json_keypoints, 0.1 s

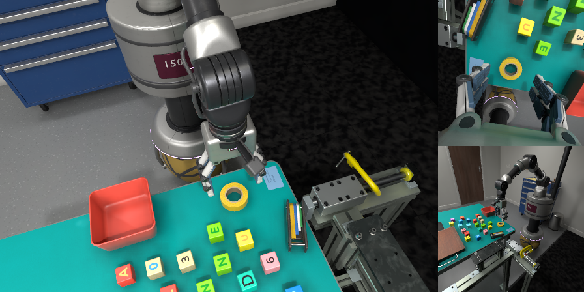R 631 20 844, 0 0 -100, -2 -100 0, 88. Camera 976 -59 1405, -61 11 -79, 28 96 -8
{"arm": {"points": [630.9, 20.6, 964.3, 631.8, 74.0, 844.0, 629.6, -33.8, 844.5]}}

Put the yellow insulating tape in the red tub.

{"arm": {"points": [631.5, 20.7, 959.7, 632.5, 74.0, 839.4, 630.4, -33.8, 840.0]}}
